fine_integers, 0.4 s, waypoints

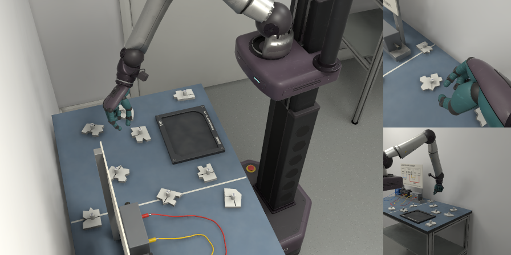R 580 -54 165, -8 35 -93, 98 21 -1, 8, tips 15 30 123, 16 63 124, 6 44 74, -10 40 65, -22 39 59. Camera 854 1059 1378, -29 -61 -74, -90 43 0
58015,-5361,16480,-17795,-22039,-3264,804,1533,3013,12300,1602,6268,12403,609,4367,7373,-973,3994,6532,-2159,3922,5891

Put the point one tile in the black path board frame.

68451,6008,13195,-16700,-23188,-2763,1741,1534,2383,12416,1519,6992,12492,604,4321,7449,-976,4006,6659,-2151,3925,6019
